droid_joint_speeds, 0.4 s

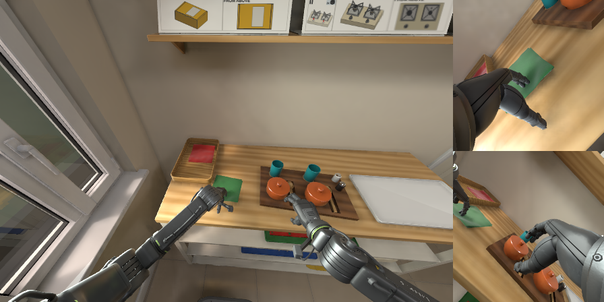R joints -13 60 -27 142 -15 -51 66, 407 -202 1018, 46 8 -88, 87 15 47, 52, tips 12 7 105, 20 72 105, 5 72 105, -9 34 55, -18 33 50. L joints 19 15 -41 96 6 -70 32, 498 54 875, -4 1 -100, -98 21 4, 78, tips 13 6 105, 20 -85 105, 5 -86 105, -9 -34 55, -18 -33 50. Torso joints 852. Base. Head 4 42. Camera 136 5 1529, 74 5 -67, 7 -100 0

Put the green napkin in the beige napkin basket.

[0.00, 0.00, 0.00, 0.00, 0.00, 0.00, 0.00, 0.35, 0.000, 0.000, 0.000, 0.000, 0.000, 0.000, 0.000, 0.000, 0.000, 0.000, 0.000, 0.000, 0.000, 0.000, 0.000, -0.17, 0.06, -0.02, 0.25, -0.09, -0.08, 0.07, 0.05, 0.000, 0.000, 0.000, 0.000, 0.000, 0.000, 0.002, 0.003, 0.001, 0.000, 0.000, 0.000, 0.000, 0.000, 0.000, 0.000, 0.000, 0.000, 0.000, 0.00, 0.00]
